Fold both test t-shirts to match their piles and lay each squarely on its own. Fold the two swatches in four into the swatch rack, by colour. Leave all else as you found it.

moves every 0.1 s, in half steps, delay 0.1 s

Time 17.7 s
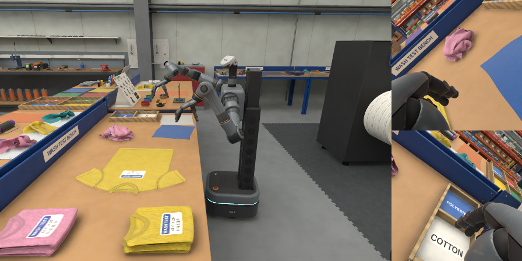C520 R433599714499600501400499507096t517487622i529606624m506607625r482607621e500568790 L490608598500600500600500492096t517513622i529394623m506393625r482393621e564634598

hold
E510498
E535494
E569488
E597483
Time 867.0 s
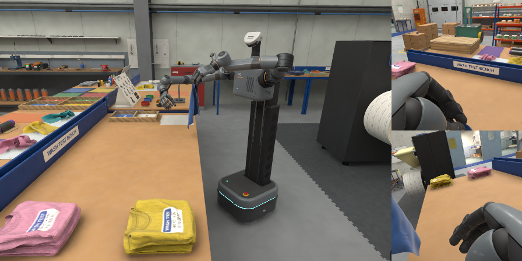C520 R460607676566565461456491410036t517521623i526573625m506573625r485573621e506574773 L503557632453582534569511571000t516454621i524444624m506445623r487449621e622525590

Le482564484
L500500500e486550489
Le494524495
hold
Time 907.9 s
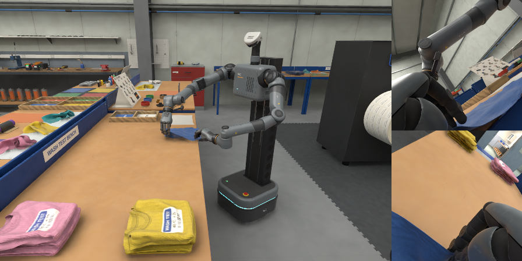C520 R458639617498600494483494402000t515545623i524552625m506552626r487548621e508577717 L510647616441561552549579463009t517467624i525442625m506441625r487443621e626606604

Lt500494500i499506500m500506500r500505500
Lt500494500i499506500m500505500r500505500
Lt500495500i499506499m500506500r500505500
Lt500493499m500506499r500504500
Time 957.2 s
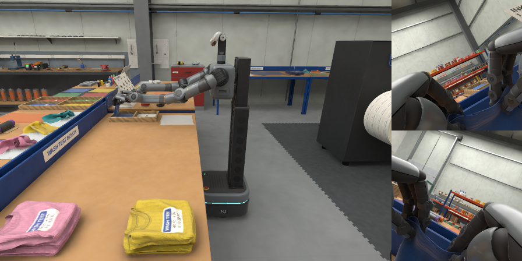C520 R345616735446574459426435481000t516539624i524553626m506553626r487547621e475587775 L346616715443573537575565488000t517457622i524442625m506446623r487449621e477589674

hold
hold
hold
hold
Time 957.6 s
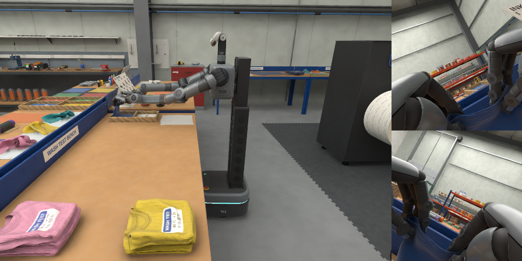C520 R345617735446573459426435481000t516539624i524553626m506553626r487547621e475587775 L346617715442573537575565488000t517457622i524442625m506446623r487449621e477589674

R504504504 L504506498
R508510504500500498500 L508510498500500498500
R512516503500500496500 L512516499500500494500
R516520503500500494500 L516518497500500492500
R518522503500500492500 L518520497500500492500
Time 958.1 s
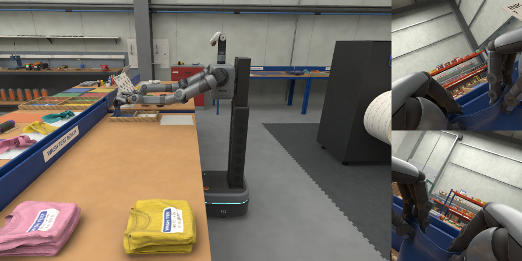C520 R346618736447574459425436481000t516539624i524553626m506553626r487547621e476589775 L348619716444574537576564488000t517457622i524442625m506446623r487449621e478591673

R518520503500500492500 L518520497498500494500
R518520505500502492500 L518520497498500494500
R516518507500502494500 L518518499500500492500
R516518505500500494500 L518518499500500492500
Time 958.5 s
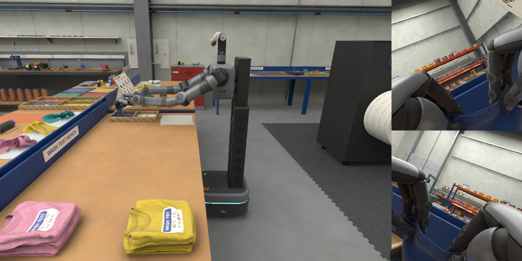C520 R350623736451577459422441481000t516539624i524553626m506553626r487547621e479594776 L352623716448577536579560488000t517457622i524442625m506446623r487449621e480595671

R518518505500500492500 L518518497500500492500
R518518505501500490500 L516518497501500490500
R516516505501500490500 L516516497501500490500
R516516505501500490500 L516516497501500490500
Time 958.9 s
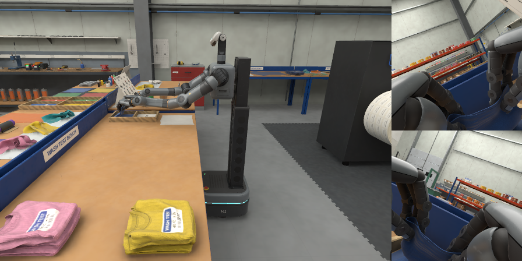C520 R354627736456580459418445481000t516539624i524553626m506553626r487547621e481597777 L355627716453580537583555488000t517457622i524442625m506446623r487449621e482598668

R516516505501500490500 L516516497501500490500
R516516505500500492500 L516514497500500492500
R516516505500500492500e507508512 L516516497498500492500
R516514505501500490500e505504516 L516516499499500490500
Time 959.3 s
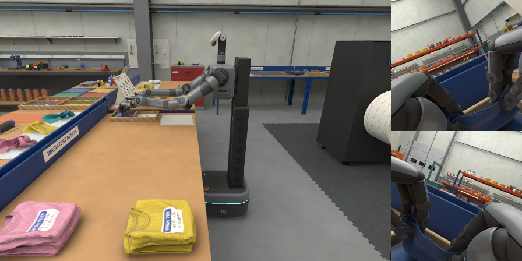C520 R357630736461583459415451481000t516539624i524553626m506553626r487547621e483600777 L359630716458583538586549489000t517457622i524442625m506446624r487449621e483600666

R514514505503500490500e503504514 L514514499501500490500
R512512505502500492500e503504510 L512510499500500492500
R510508505500500494500 L508508496500500494500
hold
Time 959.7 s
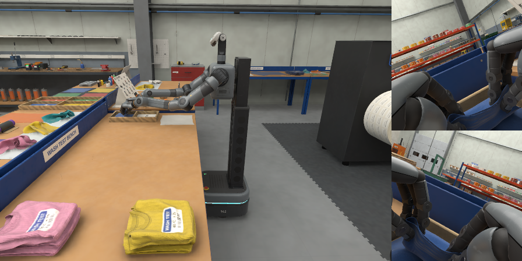C520 R360633736467585460412457481000t516539624i524553626m506553626r487547621e484600780 L362633716463585537589544489000t517457622i524442625m506446624r487449621e484602665

hold
hold
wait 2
R496498502 L496498496
R492498502 L492498496
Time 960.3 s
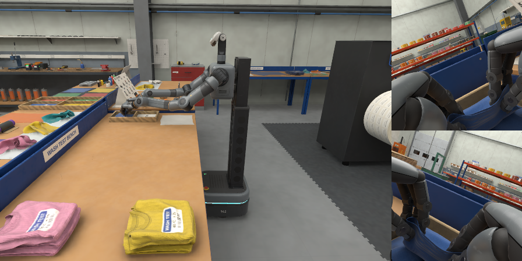C520 R361634736468586460411458481000t516539624i524553626m506553626r487547621e484601780 L362634716464585538590542489000t517457622i524442625m506446624r487449621e484602665

hold
R498500504
R500500504
hold
hold
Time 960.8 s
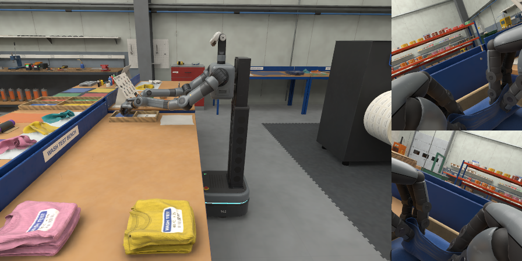C520 R360633736468586460412458481000t516539624i524553626m506553626r487547621e483599779 L362634716464585538590542489000t517457622i524442625m506446624r487449621e484601665

Rt506536482i498477490m500488494r500501500 Lt504474487
Rt504524489i499488495m500496496r499507501 Lt502485493i499511495m500501499r499494501
Rt501499498i501507500m500510499r498520502 Lt500508500i501495499m500488501r498483501
Rt500480500i502520500m500524501r498528501 Lt499524502i502483500m500481501r498478501
Rt500476500i502520499m500521500r498519499 Lt499527502i502482500m500482500r499485500
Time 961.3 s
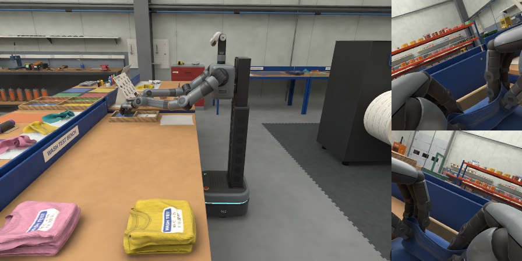C520 R360633736468586460411458481001t517540623i524556626m506558624r486560623e483599779 L361634716464586537590542489003t518459621i525440624m506439624r486438622e484601665

Ri502517499r499509498 Lm500488500r499491499
Rt500493499r500503499 Lt500507500i500496500m500495500r500495499
Ri500502500
hold
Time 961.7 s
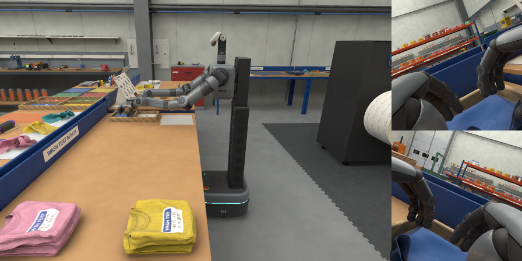C520 R360634737468586460411458481042t517518623i526576625m506576624r485575621e483599780 L361634716464586537590542489042t517483623i526424624m506424624r485425621e484601665

hold
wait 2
R504498500 L504498500
R506498500 L506496500500500498500
R510498501500500498500 L510496501
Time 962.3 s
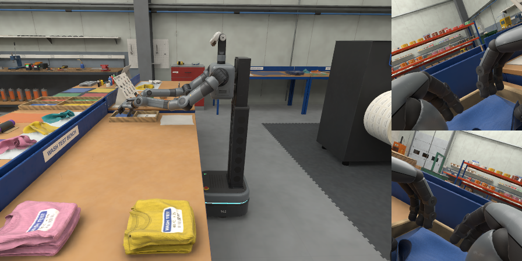C520 R360633737468586460411458481042t517517623i526575625m506576624r485576621e483600780 L362634716464586538590542489041t517482623i526424625m506424624r485424621e484601665

R514496501 L514496501
R516496501500500498500 L514496499500500498500e507508482
R516494501 L514494499e503504478
R514496501500500498500 L514496501500500498500e503504478
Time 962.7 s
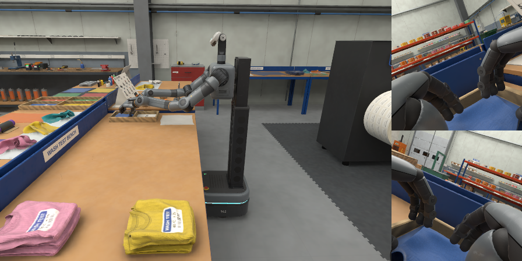C520 R363633737469586460411459481042t517517623i526575625m506576624r485576621e485602781 L365633716466586537591541489041t517482623i526424625m506424624r485424621e485603663

R514496499 L514496501500500498500e505504482
R514496499500500498500 L514496501500500498500e507506486
R514494499500500498500 L514496501500500498500
R512496501 L512496501
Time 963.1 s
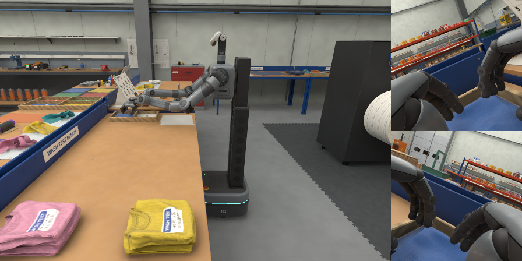C520 R366632737470587460410460481042t517517623i526575625m506576624r485576621e488605783 L368632716467587537591540489041t517482623i526424625m506424624r485424621e486604659

R508498500 L508498500
hold
hold
hold
R502490502500500496500 L502490496500500496500
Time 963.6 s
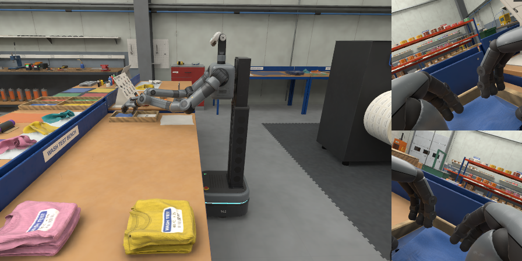C520 R367631737470587460410461481042t517517623i526575625m506576624r485576621e489606783 L369632716467587537591539489041t517482623i526424625m506424624r485424621e487605658

R504480504500500494500 L506480492500500494500
R505470510500500492500 L509468488500500492500
R507464514501500490500 L511464485501500488500
R507460514501500488500 L509460484501500488500
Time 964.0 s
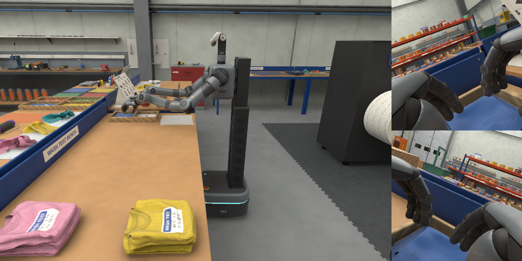C520 R368627738475588461408465481042t517517623i526575625m506576624r485576621e488604785 L370627714471588538593535489041t517482623i526424625m506424624r485424621e486603654

R507462514501500486500 L509460482501502488500
R507464514501500486500 L507460480501502486500
R509462514501500486500 L507460478501500484500
R509464514501500484500 L505464478501500484500
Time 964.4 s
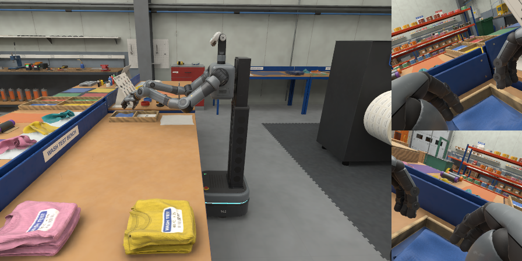C520 R370620741482590461406473481042t517517623i526575625m506576624r485576621e486602787 L372619711479590538596527489041t517482623i526424625m506424624r485424621e485600651

R507462516501500484500 L505464478501500484500
R507464516501500484500 L505466474501500484500
R507466514501500486500 L505468474501500486500
R505474512501500488500 L505474478501500488500
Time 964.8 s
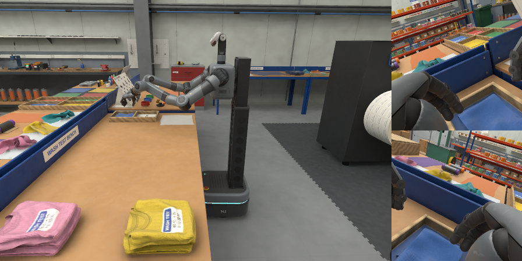C520 R372612744493592461403484481042t517517623i526575625m506576624r485576621e483597789 L374612706490592539598516489041t517482623i526424625m506424624r485424621e482595648

R503482510500498492500 L503480484498500492500
R502492506500498496500
R500496502500500498500 L500498498500500498500
hold
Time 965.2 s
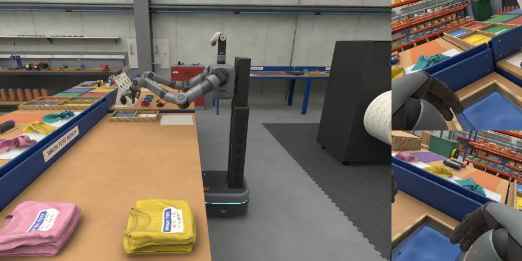C520 R373608747499592462402490480042t517517623i526575625m506576624r485576621e481594790 L375607702495592539599510489041t517482623i526424625m506424624r485424621e480592647

hold
hold
B495500507
B486500519
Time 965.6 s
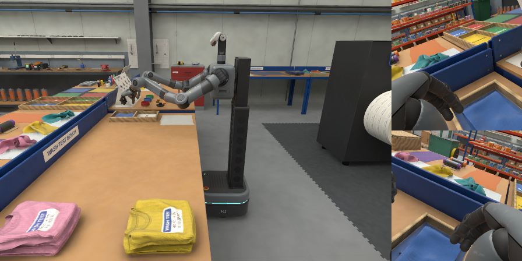C520 R373608746499592462402491480042t517517623i526575625m506576624r485576621e480593789 L375608702496592539599509490041t517482623i526424625m506424624r485424621e480592647

R504498496 B476499534
L509494493 B468499548
R509492493 B460498558
R503496496 B453497566
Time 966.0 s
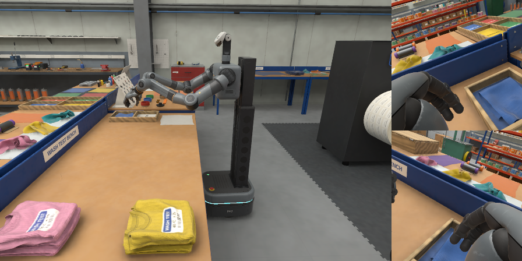C520 R382608726504592462405491470042t517517623i526575625m506576624r485576621e484593782 L389608682492592538600509500041t517482623i526424625m506424624r485424621e496592641

R502498498 L502498500 B449497572
L504496501 B448496573
B447496574
B448496572
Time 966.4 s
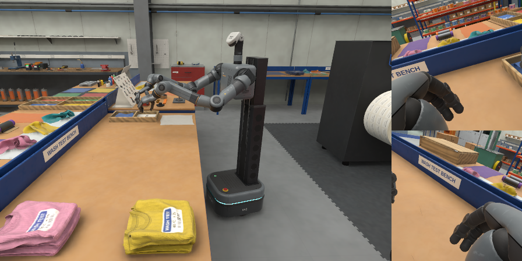C520 R408608688512592464414491450042t517517623i526575625m506576624r485576621e493593766 L424607647483592536597509522041t517482623i526424625m506424624r485424621e535592630

B451497566
B456497559
B463498550
R496502502 B471499539
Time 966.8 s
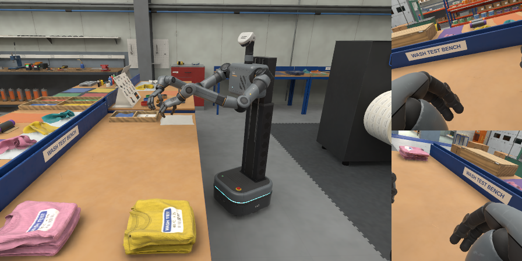C520 R438607660518592467426491434042t517517623i526575625m506576624r485576621e506593753 L462607623476592532591509541041t517482623i526424625m506424624r485424621e576592629

L493504500 B480499526
R495504504 L493502503 B490499513
R492504504 L492502504
L493504502
